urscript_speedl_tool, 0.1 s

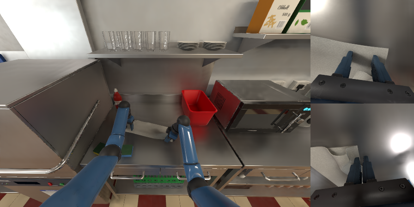R 85 645 464, -36 92 11, -28 0 -96, 9. L -215 649 577, 0 100 0, -96 -1 27, 47. Camera 664, 0 58 82, 100 0 0

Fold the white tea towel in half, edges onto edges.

speedl(in_tool([0.037, 0.000, -0.017, 0.06, -0.09, 0.04]), a=5) # right
rq_move(229) # right
speedl(in_tool([0.000, 0.001, 0.000, 0.00, 0.00, 0.00]), a=5) # left
rq_move(128) # left
